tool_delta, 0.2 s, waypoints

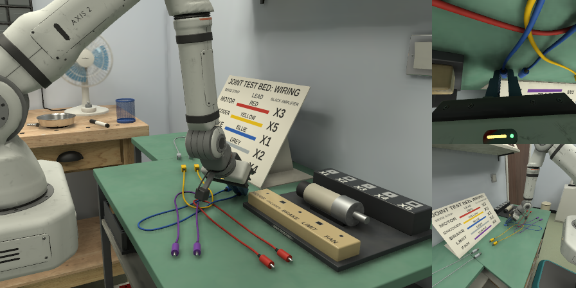R 65 355 896, 38 71 60, -85 1 53, 13. Base. Camera 372, 0 26 97, 100 -1 0

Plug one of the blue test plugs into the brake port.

R490497487499497501487 B500500500
